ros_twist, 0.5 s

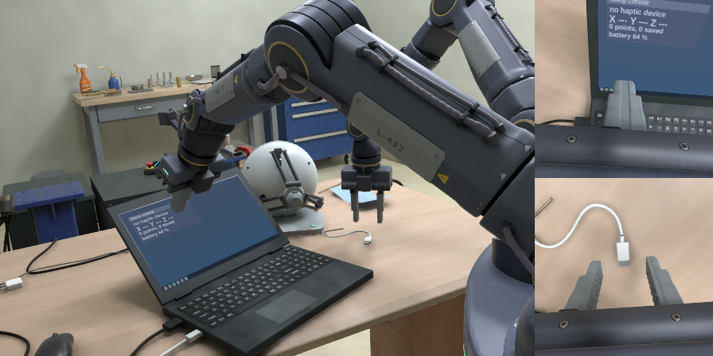R 395 -493 814, 0 0 -100, -100 0 0, 45. L 682 -132 960, 53 -25 -81, -42 -91 0, 0. Camera 184 670 1262, 35 -89 -27, -94 -34 -8

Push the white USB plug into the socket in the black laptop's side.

right_twist: {linear: {x: -0.001, y: 0.000, z: -0.025}, angular: {x: 0.00, y: 0.00, z: 0.00}}
right_gripper: {position: 0.045}
left_twist: {linear: {x: -0.001, y: 0.001, z: 0.001}, angular: {x: 0.00, y: 0.01, z: 0.00}}
left_gripper: {position: 0.000}
